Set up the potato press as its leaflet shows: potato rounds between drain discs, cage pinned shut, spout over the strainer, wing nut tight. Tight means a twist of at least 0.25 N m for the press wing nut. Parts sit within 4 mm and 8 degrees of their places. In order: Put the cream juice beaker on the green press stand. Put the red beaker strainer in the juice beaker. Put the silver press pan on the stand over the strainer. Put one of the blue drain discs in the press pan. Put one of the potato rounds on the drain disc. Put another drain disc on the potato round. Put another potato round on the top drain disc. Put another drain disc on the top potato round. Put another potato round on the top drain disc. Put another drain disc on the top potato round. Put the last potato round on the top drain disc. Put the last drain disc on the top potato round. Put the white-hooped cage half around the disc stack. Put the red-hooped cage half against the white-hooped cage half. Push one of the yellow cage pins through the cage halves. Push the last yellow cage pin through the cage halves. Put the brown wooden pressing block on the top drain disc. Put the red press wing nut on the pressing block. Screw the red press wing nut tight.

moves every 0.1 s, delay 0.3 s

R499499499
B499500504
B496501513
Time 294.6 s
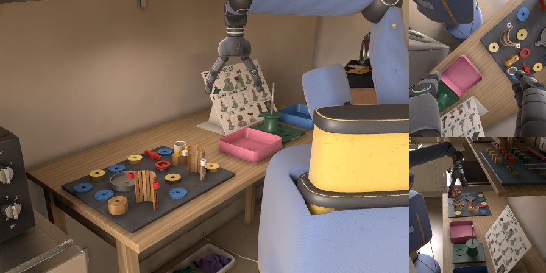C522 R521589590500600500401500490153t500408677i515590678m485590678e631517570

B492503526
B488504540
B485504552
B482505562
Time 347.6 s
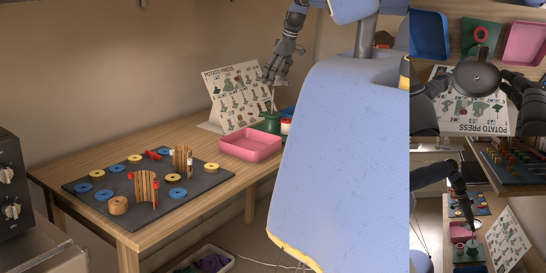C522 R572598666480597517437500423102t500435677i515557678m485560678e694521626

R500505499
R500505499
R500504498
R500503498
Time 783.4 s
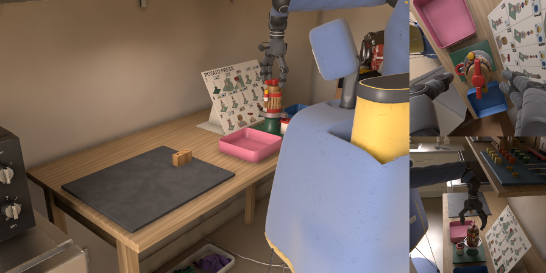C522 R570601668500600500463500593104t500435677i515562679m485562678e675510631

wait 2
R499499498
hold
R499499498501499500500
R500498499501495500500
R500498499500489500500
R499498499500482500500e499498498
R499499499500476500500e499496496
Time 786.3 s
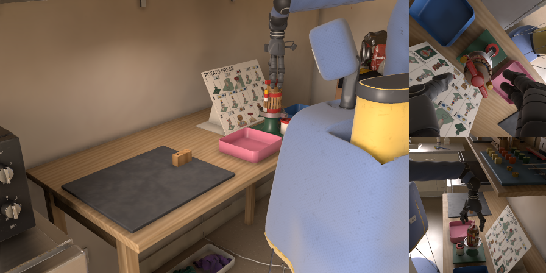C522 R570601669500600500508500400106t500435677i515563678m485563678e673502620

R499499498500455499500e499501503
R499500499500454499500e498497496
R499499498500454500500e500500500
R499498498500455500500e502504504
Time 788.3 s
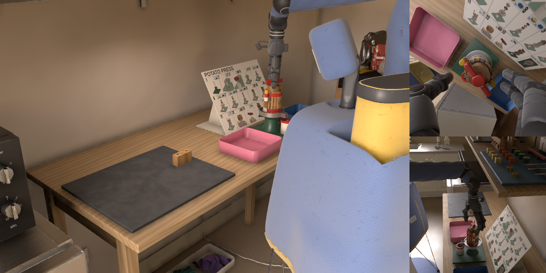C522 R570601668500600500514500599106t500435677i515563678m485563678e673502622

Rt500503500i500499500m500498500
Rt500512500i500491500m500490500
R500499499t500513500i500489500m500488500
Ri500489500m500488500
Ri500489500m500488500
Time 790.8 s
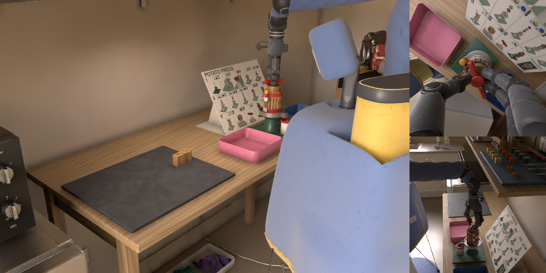C522 R569601669500600500510500599021t500477676i515516677m485523678e673502621

R500498498500509500500
R500498498500513500500
R500498498500516500500
R500498498500516500500
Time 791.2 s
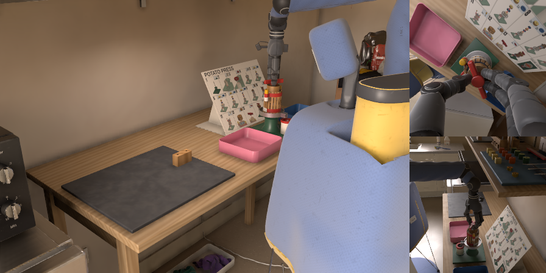C522 R569601668500600501512500599020t500477675i515516677m485523678e673502622

R500498498500515500500
R501498497500510500500
R501498497500505500500
hold
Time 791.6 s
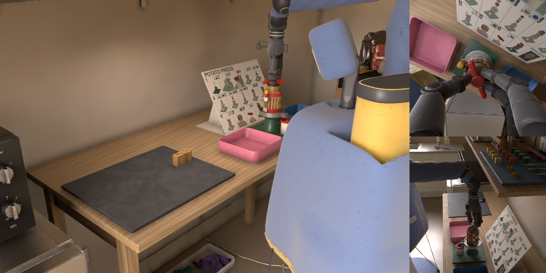C522 R570601669499600501532500595020t500477676i515516677m485522678e673504623

hold
R500497498500505500500
R499497497500510500500
R499498497500515499500
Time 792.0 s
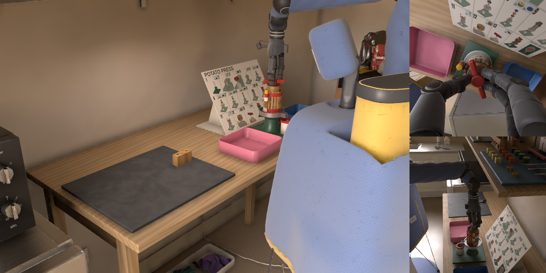C522 R570601669499600501541500591020t500477676i515516677m485522678e674504624

R499498497500517499500
R499498498500516500500e499502503
R499498498500513500500
R499498498500508500500
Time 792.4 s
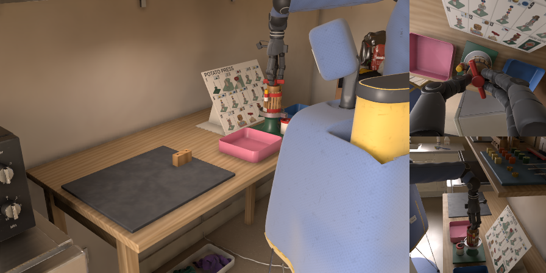C522 R570601669500600501551500586020t500478676i515517677m485522678e674505625

R499498498
hold
hold
R499498498500506500500
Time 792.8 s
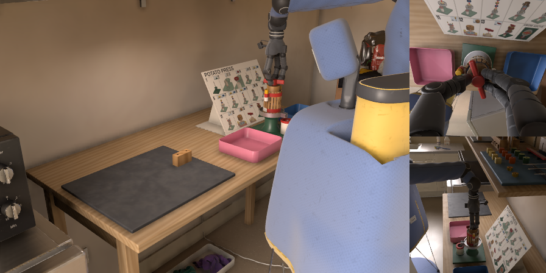C522 R569601669500600501566500575020t500478676i515517677m485522678e673505626

R500498498500511500500
R500498498500515500500i500493498
R500498498500517500500
R500498498500516500500
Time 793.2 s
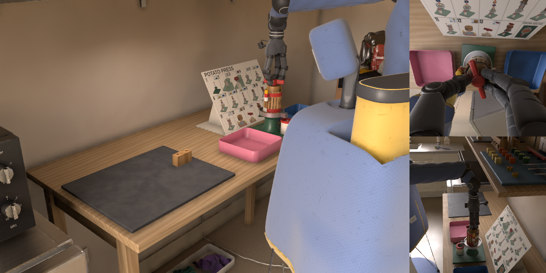C522 R569601669500600501570500571020t500478676i515517677m485522678e673506626

R499498497500513500500
R499498497500508500500
hold
hold
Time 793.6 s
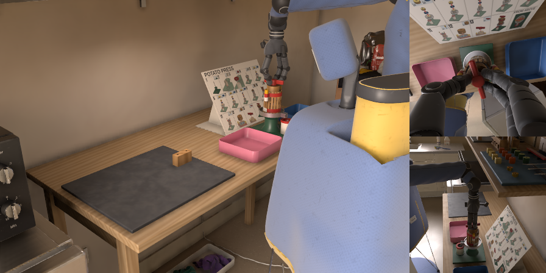C522 R570601669500600501584500554019t500477676i515516677m485522678e674507628

R499498497500505500500
R499498497500511500500
R499498497500515500500
R498498498500517500500e499502503
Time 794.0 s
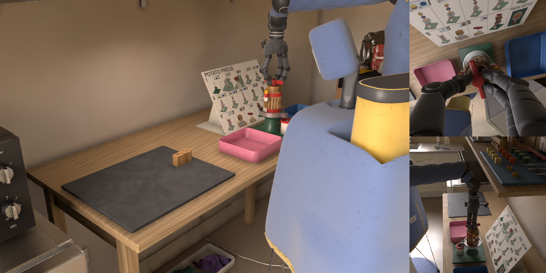C522 R570601669500600501587500550019t500478676i515516677m485522678e674508628

R498498498500516500500
R498498498500513500500
R499498498500508500500
hold
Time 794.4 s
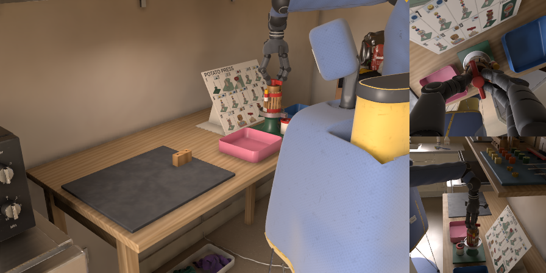C522 R570601669500600501595500530019t500478676i515516677m485522678e674508629

hold
R499498498500505500500
R499498498500511500500
R499498497500515500500
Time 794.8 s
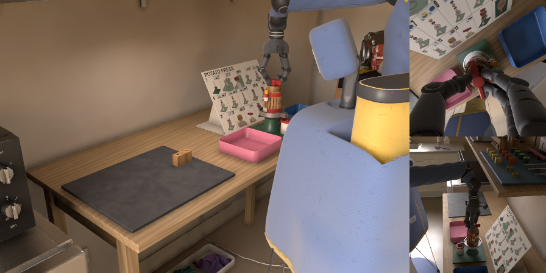C522 R570601669500600501598500521019t500478676i515516677m485522678e674509630

R498498497500517500500
R498498498500516500500e500502503
R498498498500513500500e499497497
R498498498500508500500t500505498m500492497e499496496
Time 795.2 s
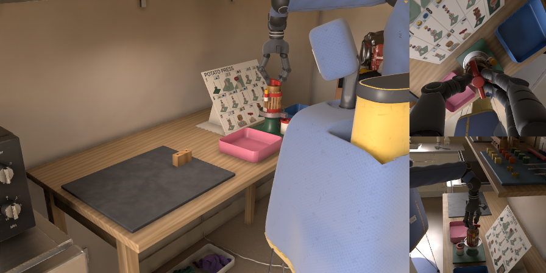C522 R570601669500600501600500505019t500478676i515516677m485522678e674509631

hold
hold
R498497498500504500500
R498497498500509500500
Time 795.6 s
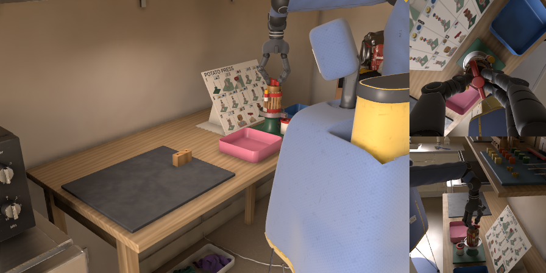C522 R570601669500600500599500490019t500478676i515517678m485522678e674509630

R498497498500513500500
R498497498500515501500t500505499i500493497
R498498498500516501500e501503503
R498497498500515500500e499497496
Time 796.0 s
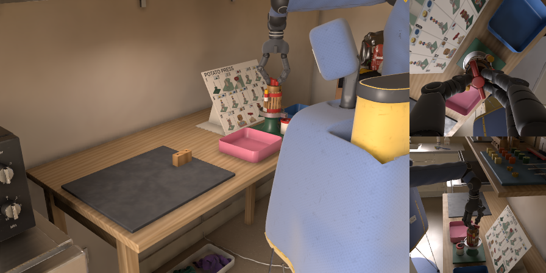C522 R570601669501600500598499482019t500478675i515517678m485522678e673509630

R498497498501514500500e497492490
R498497498501511500500e499495493
R499497498500507500500i500492497e500499498
hold
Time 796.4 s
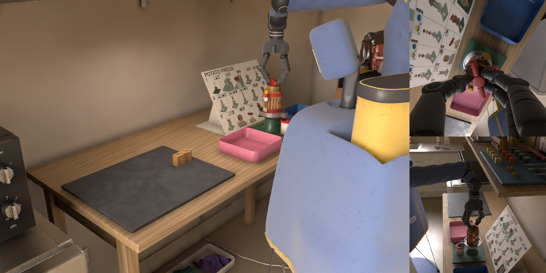C522 R570601669500600500592500461019t500478676i515517677m485521678e674509630

hold
R498497498500504500500
R498497498500509500500
R499498498500513500500
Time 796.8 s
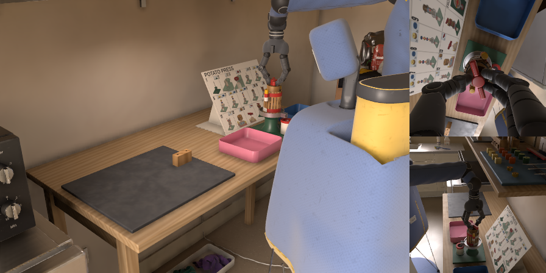C522 R570601669501600500588500453019t500478676i515517677m485521678e673507628

R499498498501515500500
R498498498501516500500
R498498498500515500500
R498498498500514501500
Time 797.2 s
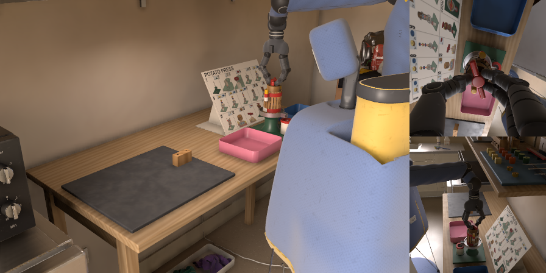C522 R570601669501600500581499442019t500478676i515516677m485521678e673508629

R498498498500512500500
R498498498500507500500
hold
hold
